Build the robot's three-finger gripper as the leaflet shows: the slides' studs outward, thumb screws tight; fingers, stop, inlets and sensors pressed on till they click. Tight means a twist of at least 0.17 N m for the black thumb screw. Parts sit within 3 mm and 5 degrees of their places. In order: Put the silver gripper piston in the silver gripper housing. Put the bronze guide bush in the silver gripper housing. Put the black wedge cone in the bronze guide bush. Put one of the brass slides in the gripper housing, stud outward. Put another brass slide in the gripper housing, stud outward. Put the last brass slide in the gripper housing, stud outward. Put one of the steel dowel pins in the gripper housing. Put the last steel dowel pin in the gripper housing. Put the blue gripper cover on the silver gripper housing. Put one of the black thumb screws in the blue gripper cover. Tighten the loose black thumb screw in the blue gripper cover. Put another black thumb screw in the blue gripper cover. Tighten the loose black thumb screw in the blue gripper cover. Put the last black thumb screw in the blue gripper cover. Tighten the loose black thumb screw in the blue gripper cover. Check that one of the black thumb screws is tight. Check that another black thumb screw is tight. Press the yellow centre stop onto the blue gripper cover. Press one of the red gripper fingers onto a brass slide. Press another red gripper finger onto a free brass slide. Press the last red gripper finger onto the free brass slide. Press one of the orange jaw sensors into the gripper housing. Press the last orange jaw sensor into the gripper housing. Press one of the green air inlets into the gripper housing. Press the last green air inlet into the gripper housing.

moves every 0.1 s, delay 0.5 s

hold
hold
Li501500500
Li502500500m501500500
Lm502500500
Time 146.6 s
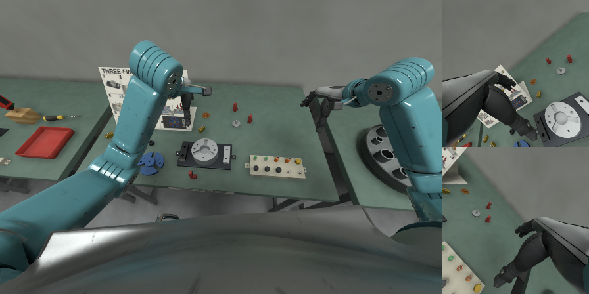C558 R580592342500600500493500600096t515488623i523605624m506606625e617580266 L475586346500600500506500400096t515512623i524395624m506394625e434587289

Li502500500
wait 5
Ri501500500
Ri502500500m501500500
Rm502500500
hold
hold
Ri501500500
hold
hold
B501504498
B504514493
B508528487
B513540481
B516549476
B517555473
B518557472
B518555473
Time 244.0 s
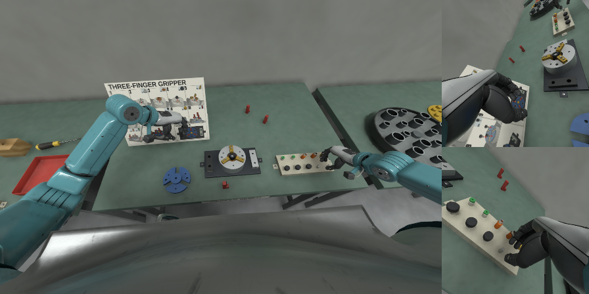C558 R616644322500600500493500600022t515528625i524565625m506565625e633556239 L459619344500600500428500431030t515476624i524431626m506431626e403590271

R500507500
hold
hold
Rt500504500i500498501m500497500
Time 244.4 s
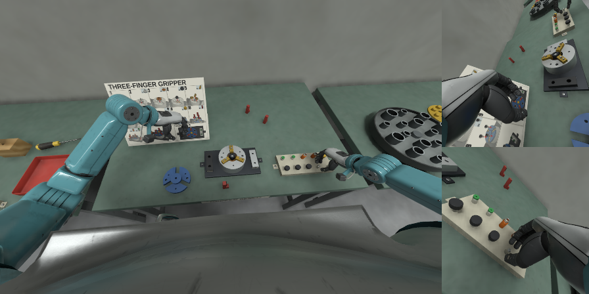C558 R613650322500600500493500600022t515528625i524565625m506565625e631562239 L459619344500600500428500431030t515476624i524431626m506431626e403590271

Rt500506500i500496501m500495500
Rt500506500i500495500m500495500
Rt500506500i500493500m500495500
Rt500506500i500493500m500495500
Rt500506500i500494500m500495500
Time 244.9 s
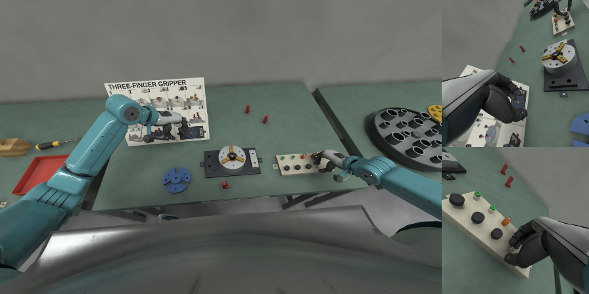C558 R613652322500600500493500600022t515528625i524565625m506565625e630565239 L459619344500600500428500431030t515476624i524431626m506431626e403590271

Rt500506499i500493499m500494499
Rt500503499i500496499m500499499
Rt501506498m500498499
hold
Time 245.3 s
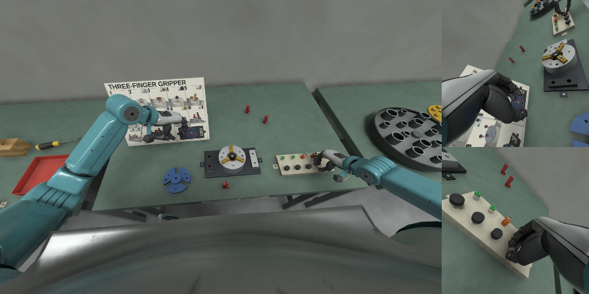C558 R613652322500600500493500600010t515535625i524560626m506560626e630565239 L459619344500600500428500431030t515476624i524431626m506431626e403590271

Rm500498499
Ri499498499
hold
hold
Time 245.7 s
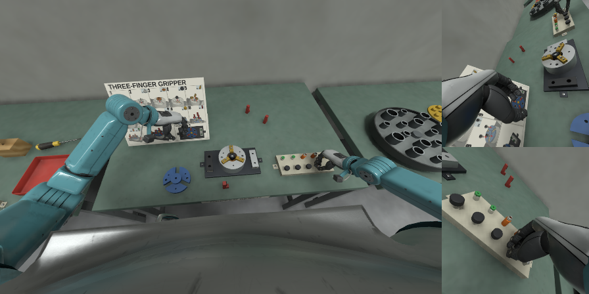C558 R613652322500600500493500600002t515538625i524554626m506556626e630565239 L459619344500600500428500431030t515476624i524431626m506431626e403590271

R500498500
R500495500
R500492500
R500490500
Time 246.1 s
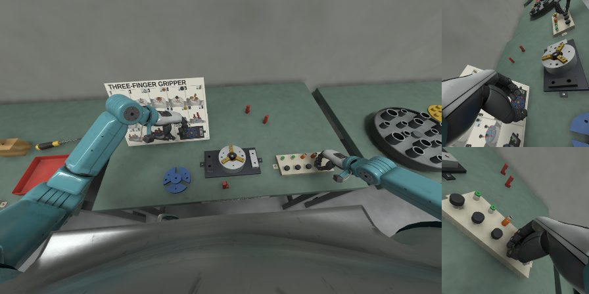C558 R613652322500600500493500600001t515539625i524554626m506556625e630565239 L459619344500600500428500431030t515476624i524431626m506431626e403590271

R500489500
R500489500
hold
R499498500
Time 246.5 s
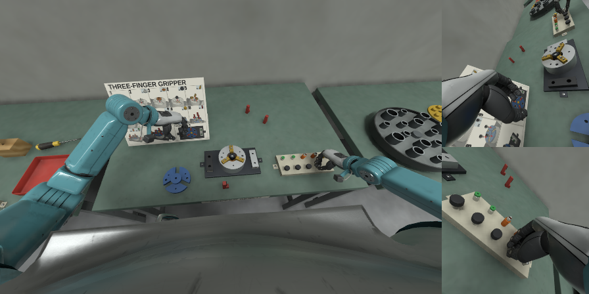C558 R613651322500600500493500600002t515539625i524555626m506556625e630565239 L459619344500600500428500431030t515476624i524431626m506431626e403590271

hold
hold
hold
R494495501500498500500e502495503
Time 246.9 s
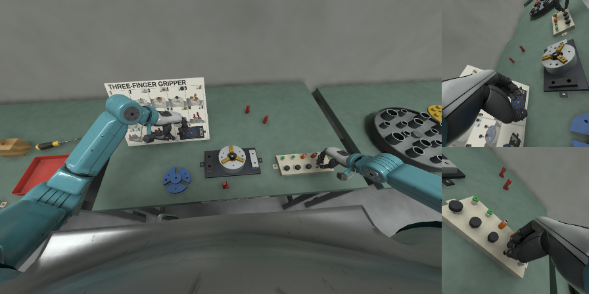C558 R613647322500600500493500600002t515539625i524555626m506556625e632561239 L459619344500600500428500431030t515476624i524431626m506431626e403590271

R487490501500496499500e503492504
R476483503499494499500
R466479505498492499500
R458477505498491498500
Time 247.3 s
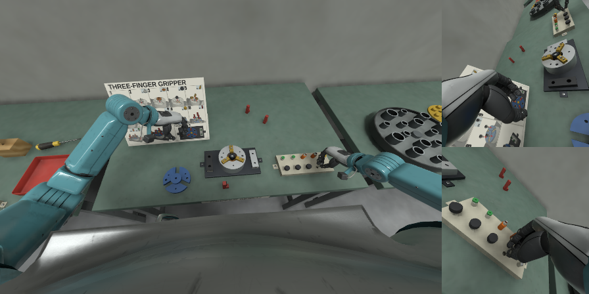C558 R613646322500600500493500600002t515539625i524555626m506556625e632561239 L459619344500600500428500431030t515476624i524431626m506431626e403590271

R453477505498490498500
R451480505497489499500
R450484506497488499500
R449488507497488499500
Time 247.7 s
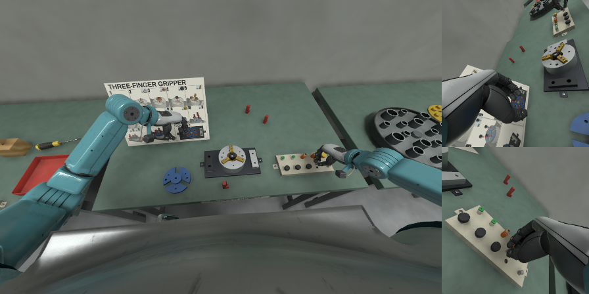C558 R606641323501600499487501599002t515539625i524555626m506556625e633558241 L459619344500600500428500431030t515476624i524431626m506431626e403590271

R448491507497488499500
R447496507497487499500
R446499507497487499500
R446501507497488499500
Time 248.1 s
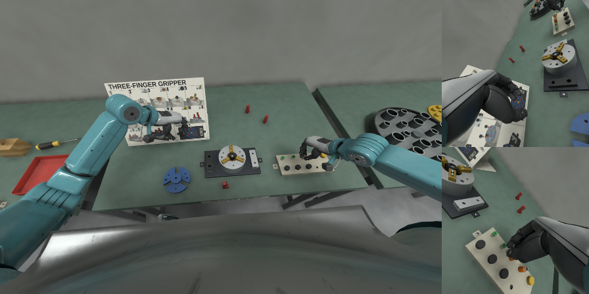C558 R586632326504600496472505596001t515539625i524555626m506556625e632561246 L459619345500600500428500431030t515476624i524431626m506431626e403590271

R446502506497488499500
R446504505496488499500
R448504506496488500500
R451505506497489500500
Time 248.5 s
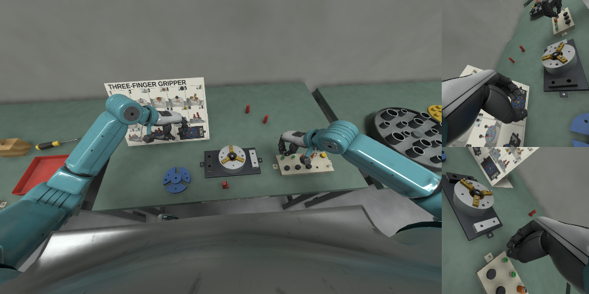C558 R565630329507599492455510589001t515539625i524555626m506556625e623576256 L459619344500600500428500431030t515476624i524431626m506431626e403590271

R456507505497490500500
R471512503498494500500
R488515501
R498512500
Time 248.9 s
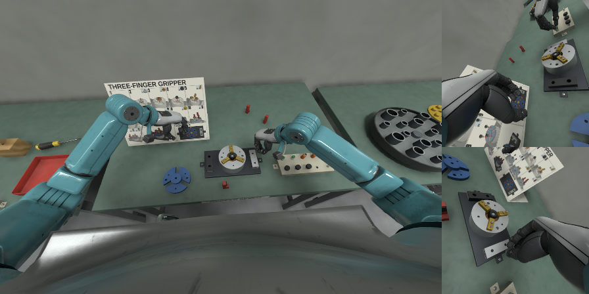C558 R542631331511599489441516579001t515539625i524554626m506556625e608588270 L459619344500600500428500431030t515476624i524431626m506431626e403590271

R500507500
hold
R500501500500499500500
hold
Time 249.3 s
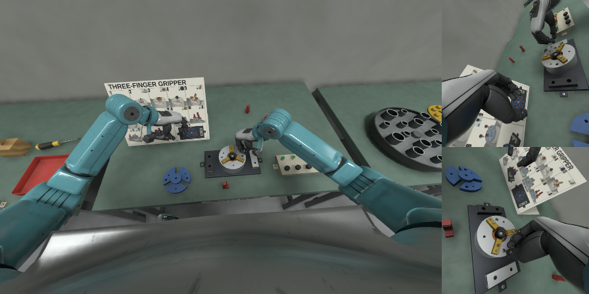C558 R527635333513598486432519571001t515539625i524554626m506556625e594592279 L459619344500600500428500431030t515476624i524431626m506431626e403590271

hold
hold
hold
R501502501501501499500
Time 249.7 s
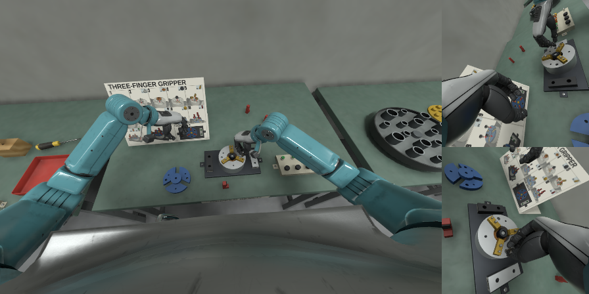C558 R526637333512598486432518571001t515539625i524554626m506556625e593593279 L459619344500600500428500431030t515476624i524431626m506431626e403590271

R502504502
R501505501
R500504501
R499503501
R498501502
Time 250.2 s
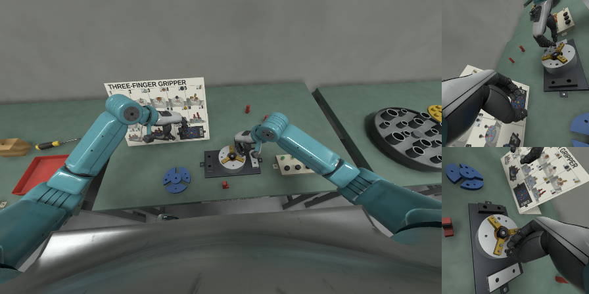C558 R527637333513598486432519570001t515539625i524554626m506556625e593593279 L459619344500600500428500431030t515476624i524431626m506431626e403590271

R497501503
R497501503501500500500
R500502500504500504500
R503502497508500508500
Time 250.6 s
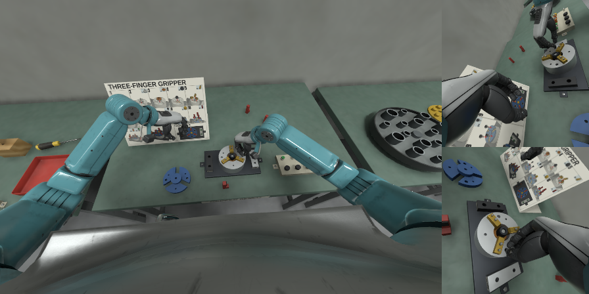C558 R527639334513598487432519571001t515539625i524554626m506556625e593594278 L459619344500600500428500431030t515476624i524431626m506431626e403590271

R506503495510500510500
R506504494510500509500
R504505496506500506500
R502504499
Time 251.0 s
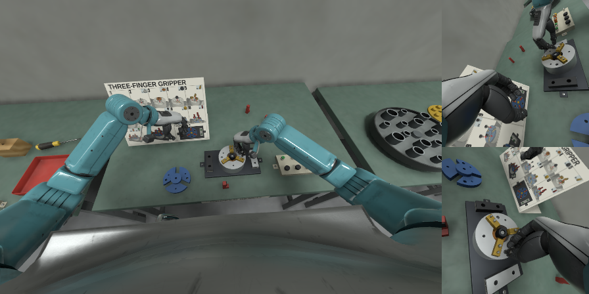C558 R526640335513598488432517571001t515539625i524554626m506556625e592594279 L459619344500600500428500431030t515476624i524431626m506431626e403590271

R501503500
R500503500
hold
hold
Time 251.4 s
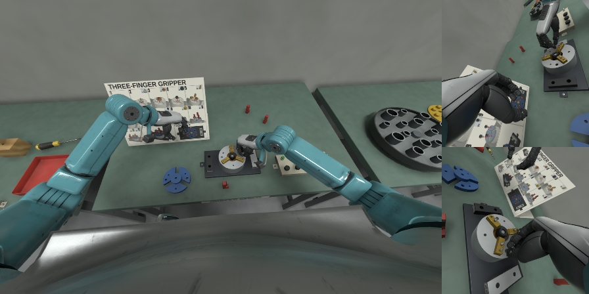C558 R527641334500600501431499572001t515539625i524554626m506557625e598595270 L459619345500600500428500431030t515476624i524431626m506431626e403590271

hold
hold
hold
Rt500502499i500499499m500499499
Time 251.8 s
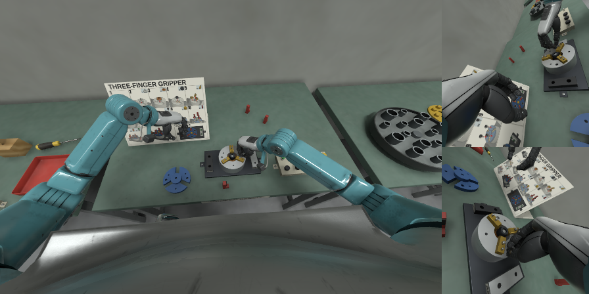C558 R527642334499600502431498572001t515539625i524554626m506556625e600595268 L459619344500600500428500431030t515476624i524431626m506431626e403590271

Rt501500500i500499500m500499500
Rt500499500i500501500m500501500
Rt500498500i500502500m500502500
Rt500498500i500503500m500503500
Rt500497500i500503500m500504500
Rt500495500i500506500m500505500
Ri499506500m500502500
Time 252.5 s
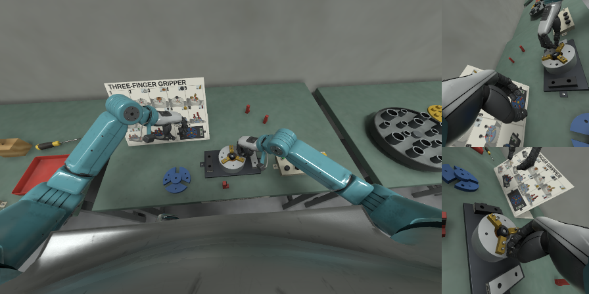C558 R527642333499600502431498572002t516539625i524555625m506557625e599595268 L459619344500600500428500431030t515476624i524431626m506431626e403590271

Ri499503500
R500500500m500499500
Ri500499500
Ri500499500
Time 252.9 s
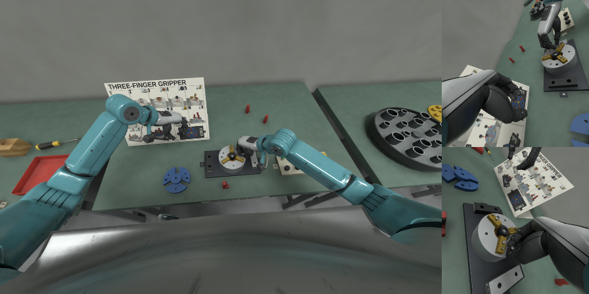C558 R527642334499600502431498572007t516536625i525558626m506560625e599595268 L459619344500600500428500431030t515476624i524431626m506431626e403590271

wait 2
R500497500
R500495500
R500494500
R500494500
hold
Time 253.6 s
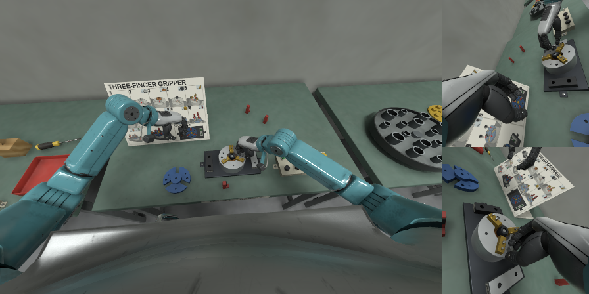C558 R528642334499600502431498572014t516532625i524561626m506561625e599595268 L459619344500600500428500431030t515476624i524431626m506431626e403590271

hold
hold
Rt499506500i500494500m500495500
hold
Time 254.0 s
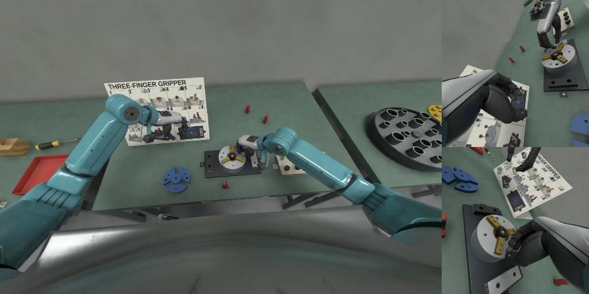C558 R527640333499600502431498572014t516532625i524561626m506561625e600595269 L459619344500600500428500431030t515476624i524431626m506431626e403590271

Ri500494500m500495500
Rt500506500i500493500m500495500
Rt500505500m500495500
Ri500496499m500497500
Rt501505498i499496498m500497499
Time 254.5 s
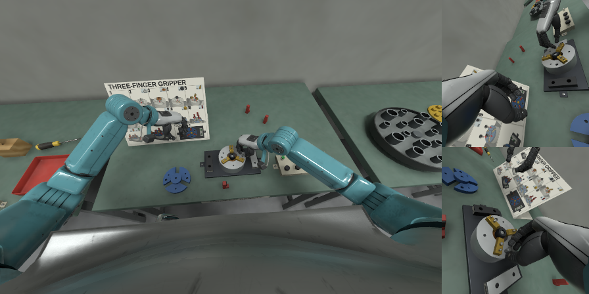C558 R527639334499600502431498572010t515535625i524559626m506559626e600594269 L459619344500600500428500431030t515476624i524431626m506431626e403590271

hold
Rm500498499
Rt501505499
hold
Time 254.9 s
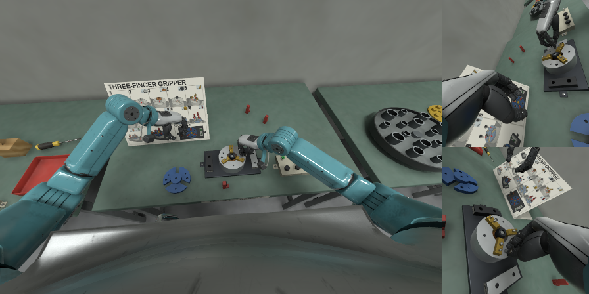C558 R527639334499600502431498572000t515541625i524552626m506553626e600594269 L459619344500600500428500431030t515476624i524431626m506431626e403590271

Rt501506499
Rt501505499
hold
hold
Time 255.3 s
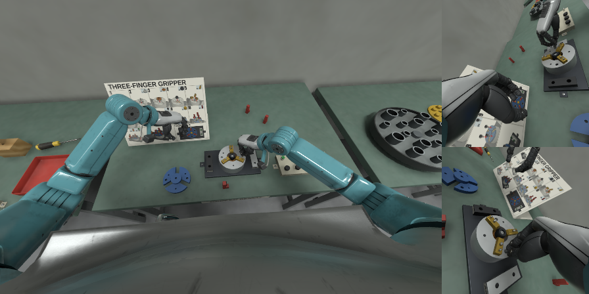C558 R527639334499600502431498572000t514541624i523548625m507552625e600594269 L459619344500600500428500431030t515476624i524431626m506431626e403590271

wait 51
Re495505495
Re486514487
Re478519482
R500500500e475520481
Re472518481
Re470517482
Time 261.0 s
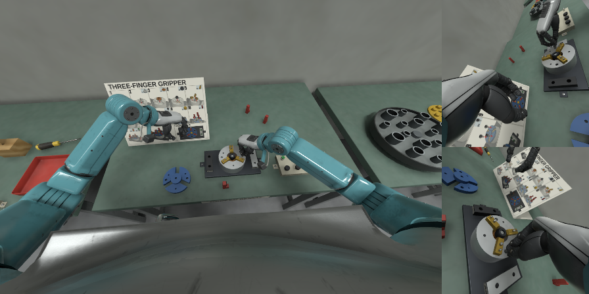C558 R527639334499600502431498572000t514541625i523548625m507552625e600594269 L459619344500600500428500431030t515476624i524431626m506431626e403590271

Re478511487
hold
hold
hold
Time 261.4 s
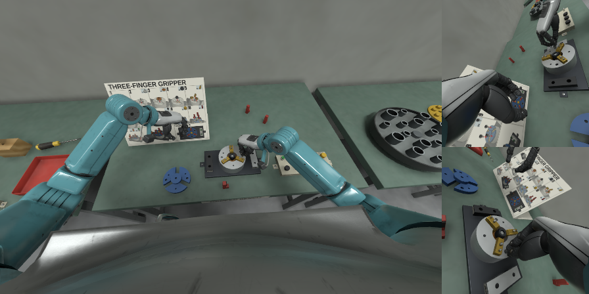C558 R527639334499600502431498572000t514541625i523548625m507552625e592601263 L459619344500600500428500431030t515476624i524431626m506431626e403590271

hold
hold
Rt501504499i501504501
Rt501499499i501506501m500504500
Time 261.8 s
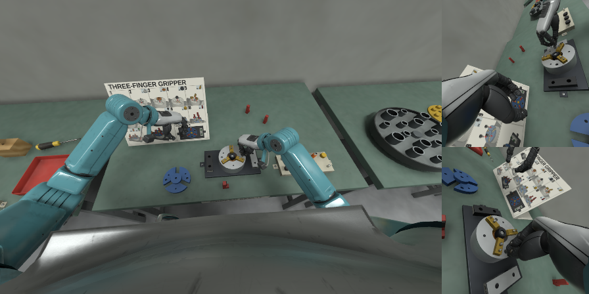C558 R528639334499600502431498572000t514541625i523548625m507552625e584606258 L459619345500600500428500431030t515476624i524431626m506431626e403590271

Rt501492499i502511501m500510500
Rt501488499i500511499m500513500
Rt501489500i500513499
hold
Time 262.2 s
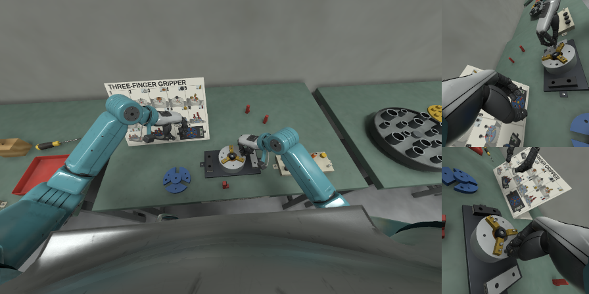C558 R528639334499600502431498572000t514541625i523548625m507552625e583606258 L459619344500600500428500431030t515476624i524431626m506431626e403590271

hold
hold
hold
hold
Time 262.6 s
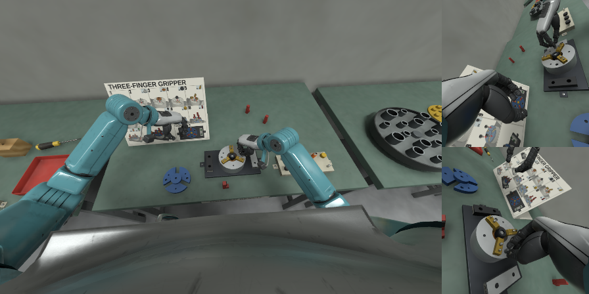C558 R527639334499600502431498572007t515536624i524556626m507560625e583606258 L459619344500600500428500431030t515476624i524431626m506431626e403590271

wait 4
R500497500
R501490500
R508485499
R525488497500501500500
R541495495500502500500
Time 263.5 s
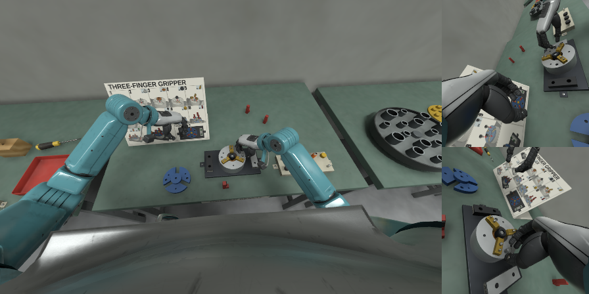C558 R528639334499600502431498572021t516529624i524565625m507565625e583606258 L459619344500600500428500431030t515476624i524431626m506431626e403590271

R550500493500502500500
R553501493500503500500e532487479
R554501493499503500500e530485478
R554502493499503499500e529483480
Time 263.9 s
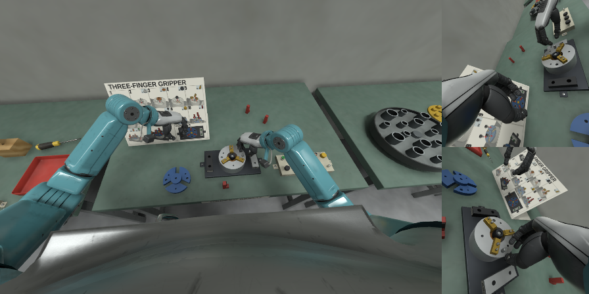C558 R530635333499600502431498572021t516529624i524565625m507565625e585605258 L459619344500600500428500431030t515476624i524431626m506431626e403590271

R554502494499503499500e528481481
R555501495e526481482
R555501495500502500500
R555502494500503500500
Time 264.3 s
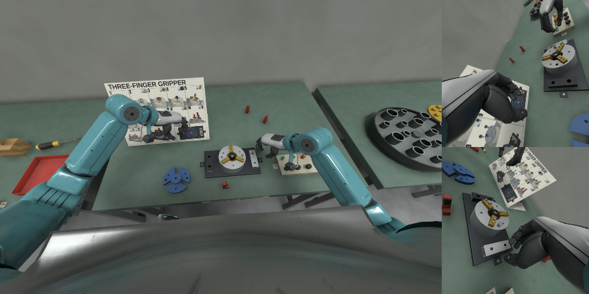C558 R551635330499600502434498575021t516529624i524565625m507565625e598601251 L459619344500600500428500431030t515476624i524431626m506431626e403590271

R554502494499503499500
R554502494499503499500
R555502494500503500500
R555502493500503500500
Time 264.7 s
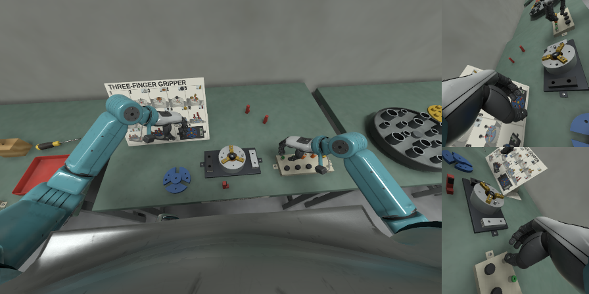C558 R574635327499600501436499577021t516529624i524565625m507565625e609593242 L459619344500600500428500431030t515476624i524431626m506431626e403590271

R555502493499503499500
R554503494499503499500
R551507497
R542511500500502499500
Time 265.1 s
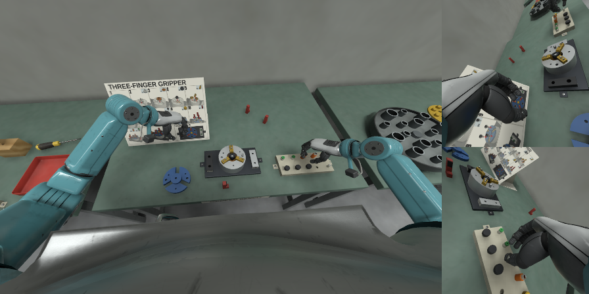C558 R597636325500600501440499580021t516529624i524565625m507565625e617585236 L459619344500600500428500431030t515476624i524431626m506431626e403590271

R524514505
R509514507
R501510506
R499505503
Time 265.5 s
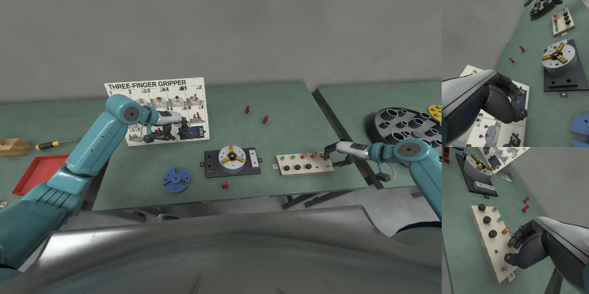C558 R620637322499600500443499582021t516529624i524565625m507565625e621580234 L459619345500600500428500431030t515476624i524431626m506431626e403590271

R499502501
hold
hold
hold
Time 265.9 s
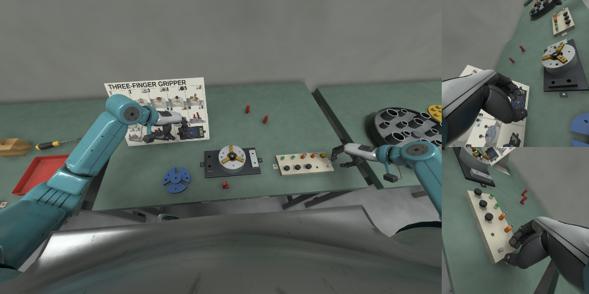C558 R629642323500600500444500583021t516529624i524565625m507565625e621581239 L459619344500600500428500431030t515476624i524431626m506431626e403590271

hold
R496505500
R493511499499500501500
R493515498
R496517499
R498516499
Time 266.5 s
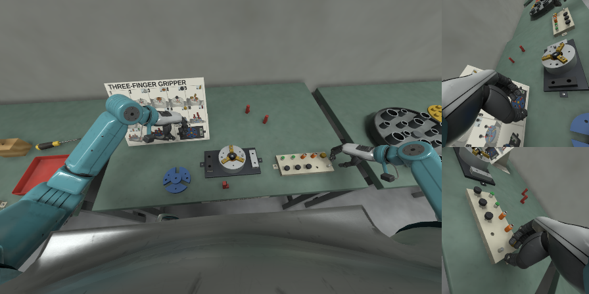C558 R629643324500600500444500583021t516529624i524565625m507565625e621582240 L459619344500600500428500431030t515476624i524431626m506431626e403590271

R499512500
R500506500
hold
hold
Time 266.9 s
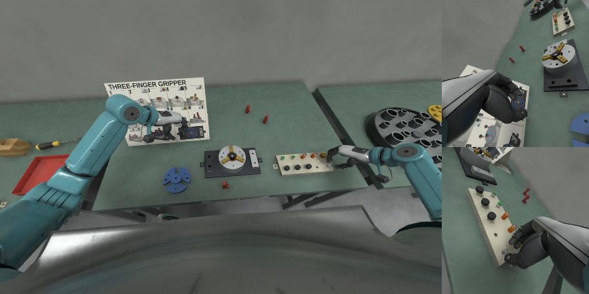C558 R627647323499600500444500583021t516529624i524565625m507565625e619583241 L459619344500600500428500431030t515476624i524431626m506431626e403590271

Rt500503500i500498500m500498500
Rt500505500i500496500m500495500
Ri500496500
Rt499504500i500495500m500495500
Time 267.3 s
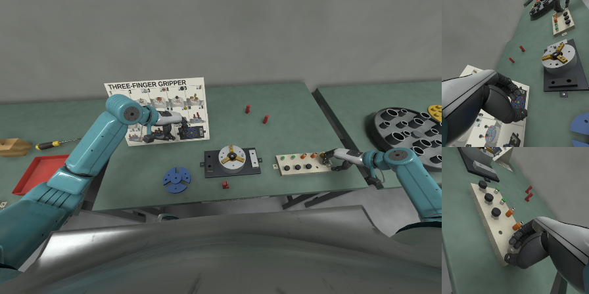C558 R626652323499600500444500583021t516529624i524565625m507565625e617585242 L459619344500600500428500431030t515476624i524431626m506431626e403590271

Rt499504500i500495500m500495500
Rt500504500i500495500m500495500
Rt500504500i500495500m500495500
Rt500504500i500495500m500495500
Rt500499500i500495500m500499500
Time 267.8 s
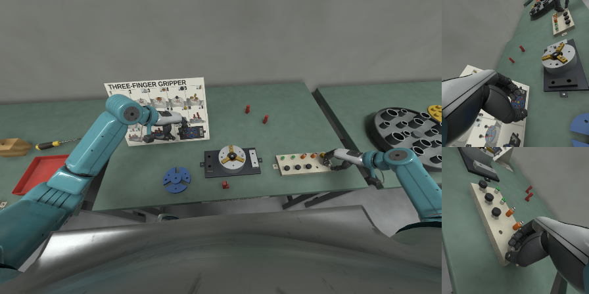C558 R626652323500600500444500583013t516533624i524561625m507561625e617585242 L459619344500600500428500431030t515476624i524431626m506431626e403590271

Rt500503499i500499499m500499499
Rt501505498m500498498
Rt501507498i499500499m500497499
Ri499498500
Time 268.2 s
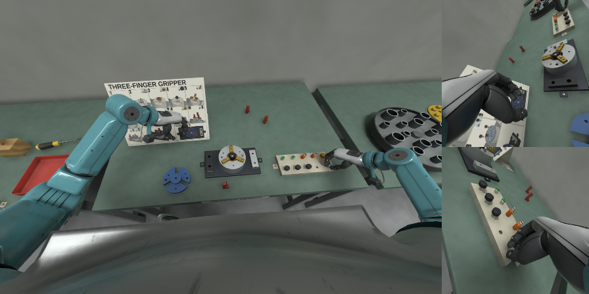C558 R626652323500600500444500583004t515537625i524556626m507556626e617585242 L459619344500600500428500431030t515476624i524431626m506431626e403590271

Rt500504499
R499499500
R500497500
R500493500
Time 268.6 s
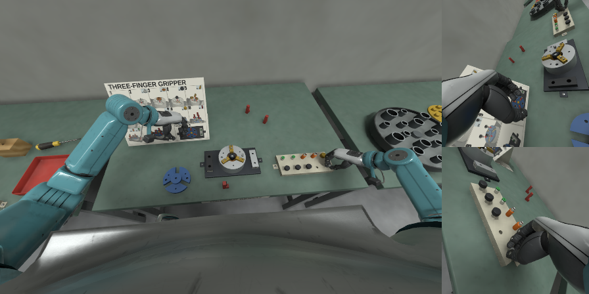C558 R626652323500600500444500583003t515537624i524555625m507555625e617585242 L459619344500600500428500431030t515476624i524431626m506431626e403590271

R500490500
R500489500
R500489500
R500492500
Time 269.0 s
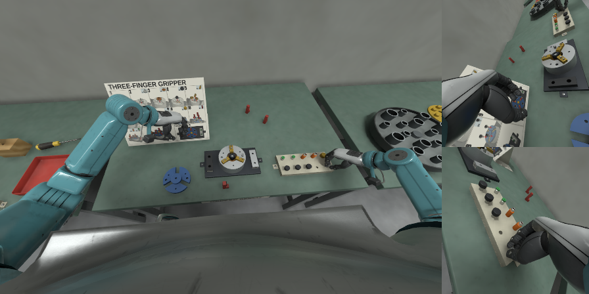C558 R626652323499600500444500583002t516538624i524555626m507555626e617585242 L459619344500600500428500431030t515476624i524431626m506431626e403590271

R500496500
hold
hold
hold
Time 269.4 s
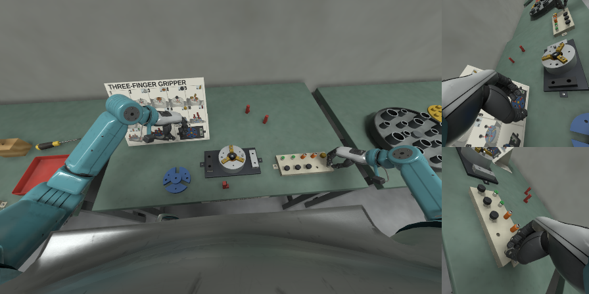C558 R626648323500600500444500583002t516538624i524554626m507555626e619584241 L459619345500600500428500431030t515476624i524431626m506431626e403590271

R492498501500497499500
R481494501501494499500
R467490501501490499500
R455486502500486498500
R448483503500483497500
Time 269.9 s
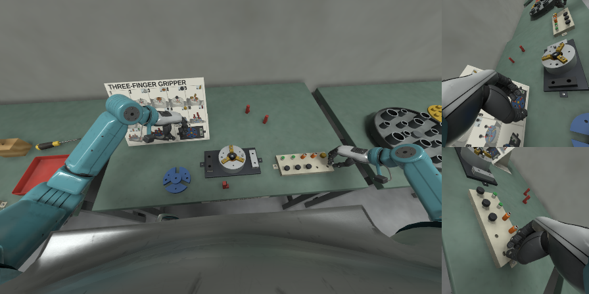C558 R626646323500600500444500583002t516538624i524554626m507555626e619583240 L459619344500600500428500431030t515476624i524431626m506431626e403590271

R446482503501482498500
R445483503501482498500
R445483503500482498500
R444484503500482498500e494506523
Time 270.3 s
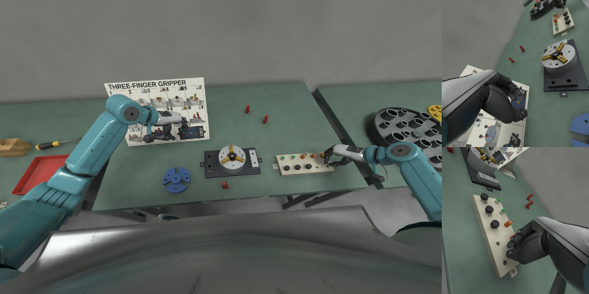C558 R618644324501600501438500578002t516538624i524554626m507555626e619583239 L459619344500600500428500431030t515476624i524431626m506431626e403590271

R443485503500482498500e489509527
R442488503499481498500e485512531
R442490504499481497500t499504499i500498499
R442494504499482497500
